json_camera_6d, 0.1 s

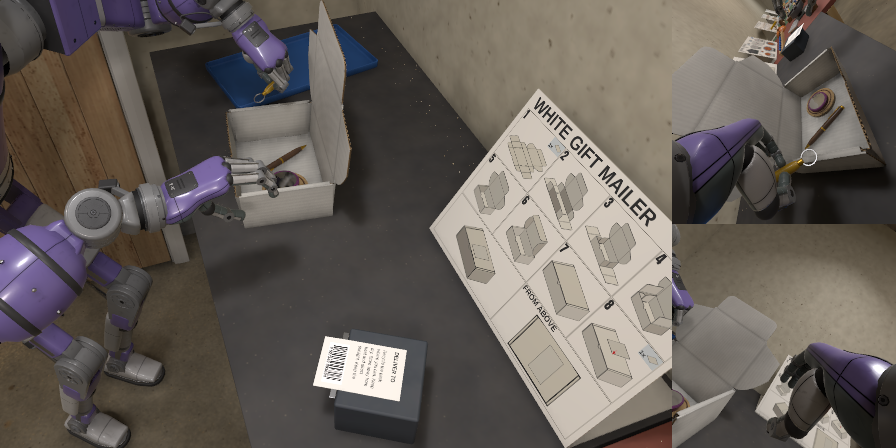R -125 -39 882, 64 26 72, 64 -70 -31, 52, tips 15 13 124, 21 81 125, 4 80 126, -13 81 121. L -117 -272 1181, 25 48 84, -67 -55 50, 2, tips 18 -34 107, 19 -56 108, 6 -44 65, -10 -42 57. Base. Camera 1615, 0 -68 -74
{"right": {"position": [-0.125, -0.039, 0.882], "rotation": [-0.429, -0.662, 0.614, 0.638, -0.704, -0.312], "gripper": 0.052, "thumb": [0.015, 0.013, 0.124], "index": [0.021, 0.081, 0.125], "middle": [0.004, 0.080, 0.126], "ring": [-0.013, 0.081, 0.121]}, "left": {"position": [-0.117, -0.272, 1.181], "rotation": [-0.701, 0.689, -0.184, -0.669, -0.547, 0.503], "gripper": 0.002, "thumb": [0.018, -0.034, 0.107], "index": [0.019, -0.056, 0.108], "middle": [0.006, -0.044, 0.065], "ring": [-0.010, -0.042, 0.057]}, "base": [0.000, 0.000, 0.000]}

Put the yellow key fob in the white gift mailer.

{"right": {"position": [-0.125, -0.039, 0.883], "rotation": [-0.430, -0.662, 0.614, 0.638, -0.704, -0.313], "gripper": 0.053, "thumb": [0.015, 0.013, 0.124], "index": [0.021, 0.081, 0.125], "middle": [0.004, 0.080, 0.126], "ring": [-0.013, 0.081, 0.121]}, "left": {"position": [-0.121, -0.233, 1.140], "rotation": [-0.693, 0.694, -0.196, -0.679, -0.536, 0.501], "gripper": 0.001, "thumb": [0.018, -0.038, 0.105], "index": [0.019, -0.052, 0.106], "middle": [0.006, -0.044, 0.065], "ring": [-0.010, -0.042, 0.058]}, "base": [0.000, 0.000, 0.000]}
